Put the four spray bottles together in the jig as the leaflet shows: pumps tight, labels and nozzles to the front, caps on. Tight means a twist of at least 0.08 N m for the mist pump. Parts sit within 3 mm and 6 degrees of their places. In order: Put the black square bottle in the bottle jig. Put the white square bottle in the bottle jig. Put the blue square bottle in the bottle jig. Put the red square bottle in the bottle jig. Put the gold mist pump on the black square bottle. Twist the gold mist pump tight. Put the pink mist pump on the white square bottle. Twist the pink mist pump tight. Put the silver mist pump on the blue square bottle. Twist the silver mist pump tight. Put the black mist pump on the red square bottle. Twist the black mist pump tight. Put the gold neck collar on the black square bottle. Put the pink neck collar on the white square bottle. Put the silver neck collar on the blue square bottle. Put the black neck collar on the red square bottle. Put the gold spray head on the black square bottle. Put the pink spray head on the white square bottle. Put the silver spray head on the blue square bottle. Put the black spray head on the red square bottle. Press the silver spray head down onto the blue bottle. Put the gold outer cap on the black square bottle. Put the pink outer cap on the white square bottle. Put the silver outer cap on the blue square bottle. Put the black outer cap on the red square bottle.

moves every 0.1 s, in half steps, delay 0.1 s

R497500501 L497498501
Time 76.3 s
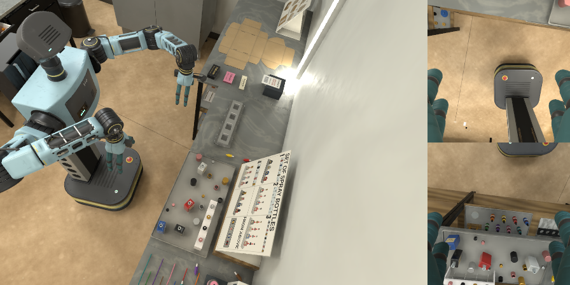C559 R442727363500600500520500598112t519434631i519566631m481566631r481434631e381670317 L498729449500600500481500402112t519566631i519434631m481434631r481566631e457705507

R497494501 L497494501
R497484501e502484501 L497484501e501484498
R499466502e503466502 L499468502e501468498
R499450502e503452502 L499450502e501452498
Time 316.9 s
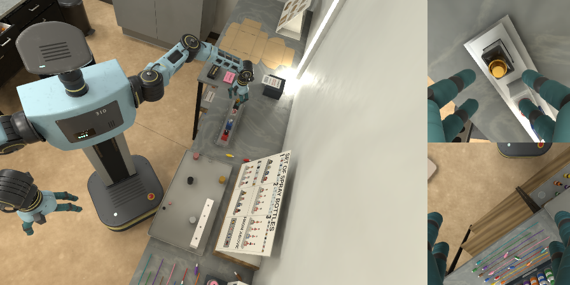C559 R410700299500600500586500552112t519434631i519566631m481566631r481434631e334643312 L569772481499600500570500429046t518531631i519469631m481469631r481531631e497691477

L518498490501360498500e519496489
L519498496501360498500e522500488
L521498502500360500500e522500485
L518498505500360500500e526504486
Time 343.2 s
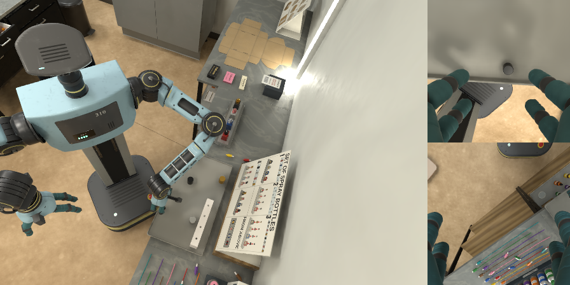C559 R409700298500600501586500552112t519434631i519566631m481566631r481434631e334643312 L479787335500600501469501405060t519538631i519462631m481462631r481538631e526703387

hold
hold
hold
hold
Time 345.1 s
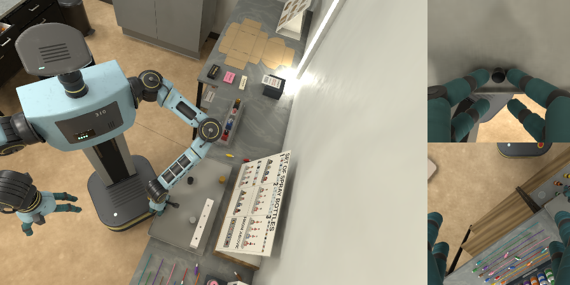C559 R409700298500600501586500552112t519434631i519566631m481566631r481434631e334643312 L478795334500600500465500406014t519515632i519484631m481484631r481516631e524707385

Lt500494498i500506498m500506498r500494498
Lt500488494i500516493m500516493r500484493
L501500506t500483491i500523488m500521488r500479488
L501488503t500486494i500520490m500514492r500486492
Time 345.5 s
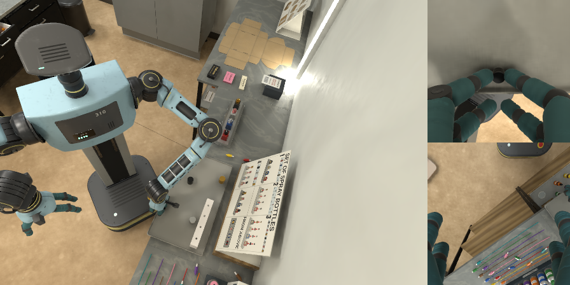C559 R409700298500600501586500552112t519434631i519566631m481566631r481434631e334643312 L478795334500600500465500406009t519512631i519487631m481493629r481508629e524707385

L504476505t499491496i500515493m500508496r500492496
L519462515500494500500t499494498i500511495m500503499r500497499
L541454532500488500500t500496498i500509496m500501499r500499499
L569452555500478500500t500494498i500511495m500503498r500497498
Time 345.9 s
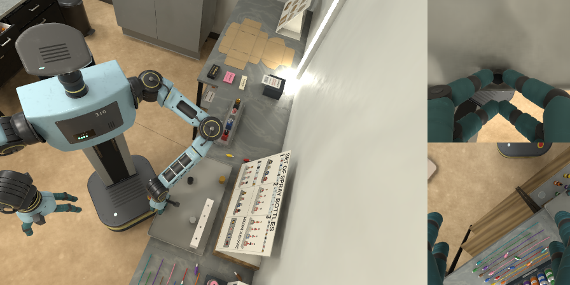C559 R409700298500600501586500552112t519434631i519566631m481566631r481434631e334643312 L479792335500600500466500406008t518511630i519487631m481494628r481506628e525706387

L592452575500472500500t500492497i500513494m500506497r500494497
L605456588500466500500t500489495i500517492m500510495r500490495
L611460597502464501500t500487494i500520490m500513493r500487493
L609464603502462501500t500485493i500522489m500515492r500485492
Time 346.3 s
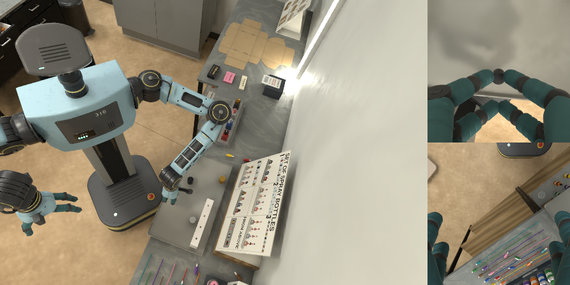C559 R409700298500600501586499552112t519434631i519566631m481566631r481434631e334643312 L492784345500600499480499402008t519512630i519487630m481494628r481506628e532700404

L608466609503462499500t500484493i500525486m500517490r500483490
L604468614503462499500i500526486m500518490r500482490
L600470616503462499500
L598472620501462498500m500517490r500483490
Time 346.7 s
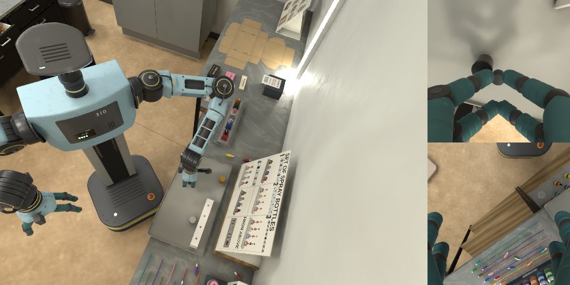C559 R410700298500600501586499552112t519434631i519566631m481566631r481434631e334643312 L511778363500600500502500400007t519511630i519488630m481495628r481505628e533694430

L593474624501462498500
L588476628501462498500t500485493i500524487r500484491e429476623
Re502502501 L584478630503460499500e424482612
L582480633503460499500m500516491e420484600
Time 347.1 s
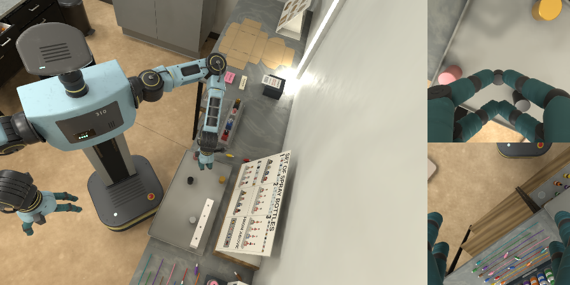C559 R410700298500600501586500552112t519434631i519566631m481566631r481434631e334643312 L527774383500600499524499403007t519511630i519488630m481495628r481505628e524688454

L576480636502462501500e418488588
L570484637500462500500
L564486636501464498500
L556492626501466498500
